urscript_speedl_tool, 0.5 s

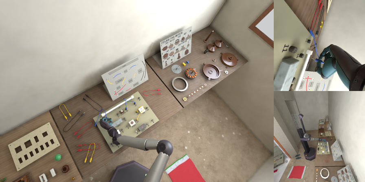R -137 1228 290, 6 46 89, -100 1 7, 0, tips 18 35 106, 19 56 108, 7 45 62, -10 43 56, -22 42 51. Base. Camera 1323, 8 91 40, 100 -9 0

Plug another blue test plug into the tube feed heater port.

speedl(in_tool([0.033, -0.002, 0.018, 0.00, -0.01, -0.01]), a=5)
rq_move(255)
set_thumb([0.000, 0.000, 0.000])
set_index([0.000, 0.000, 0.000])
set_middle([0.000, 0.000, 0.000])
set_ring([0.000, 0.000, 0.000])
set_little([0.000, 0.000, 0.000])
set_base([0.000, 0.000, 0.000])
